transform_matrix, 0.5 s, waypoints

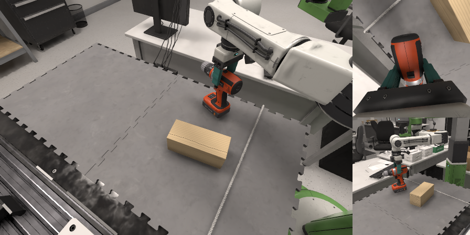R 484 370 170, 0 0 -100, -37 93 0, 56. Camera 49 649 574, 59 -14 -80, -24 -97 0
matrix: -0.930 -0.369 -0.005 0.484 -0.369 0.930 0.000 0.370 0.004 0.002 -1.000 0.170; gripper: 0.056

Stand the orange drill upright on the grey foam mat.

matrix: -0.931 -0.366 0.000 0.472 -0.366 0.931 0.001 0.367 -0.001 0.001 -1.000 0.166; gripper: 0.047
